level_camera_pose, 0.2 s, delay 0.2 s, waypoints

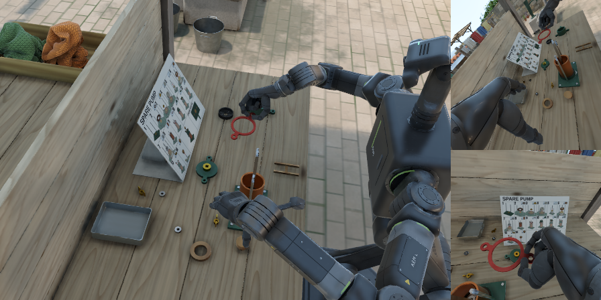R 137 965 1108, -30 85 -43, -83 -1 56, 3, tips 18 33 107, 19 57 108, 7 45 63, -11 43 56, -22 41 51. L 78 895 636, -3 100 8, 39 9 -91, 96, tips 15 13 123, 21 -105 125, 4 -106 125, -13 -107 122, -28 -104 103. Base. Camera 2000, 4 71 70, 100 -6 0
R534741527470585457417499556003t500500500i500500500m500500500r500500500l500500500 L519724409497600508539509409096t500500500i500500500m500500500r500500500l500500500 B500500500

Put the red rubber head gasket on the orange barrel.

R536734515478585452409500542001t502515492i502487491 Li500498500m500500501r500501500l500498500 B501500500
